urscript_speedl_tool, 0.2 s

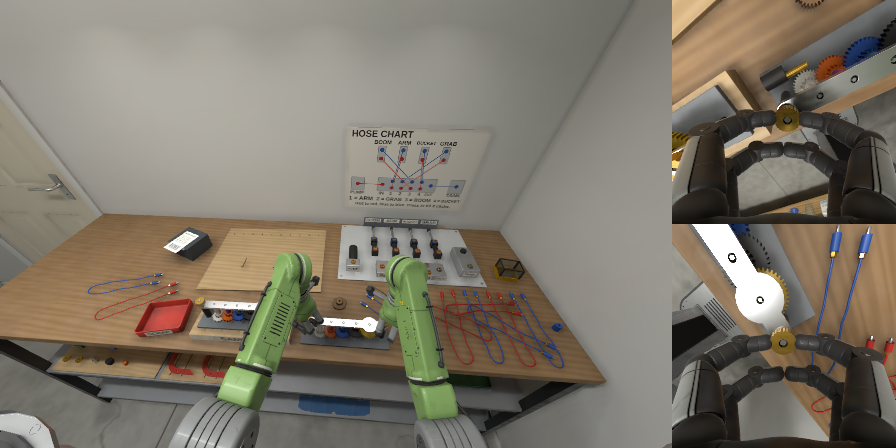R 162 684 347, 0 100 0, 55 0 83, 19, tips 19 -18 130, 18 17 130, -18 8 127, -18 -8 127. L -102 684 360, 0 100 1, 83 0 -55, 19, tips 18 20 130, 18 -15 130, -18 -7 127, -18 7 127. Base. Camera 770, 0 63 77, 100 0 0

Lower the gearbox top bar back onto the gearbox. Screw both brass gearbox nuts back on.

speedl(in_tool([0.004, 0.004, 0.001, 0.00, 0.00, -0.04]), a=5) # right
rq_move(218) # right
set_thumb([0.000, -0.027, 0.009]) # right
set_index([-0.008, 0.038, 0.016]) # right
set_middle([0.000, 0.000, 0.000]) # right
set_ring([0.000, 0.000, 0.000]) # right
speedl(in_tool([0.000, 0.008, 0.000, -0.01, 0.00, -0.05]), a=5) # left
rq_move(217) # left
set_thumb([0.000, 0.027, 0.009]) # left
set_index([0.000, -0.036, 0.018]) # left
set_middle([0.000, -0.010, 0.006]) # left
set_ring([0.000, 0.010, 0.006]) # left
set_base([0.000, 0.000, 0.00])
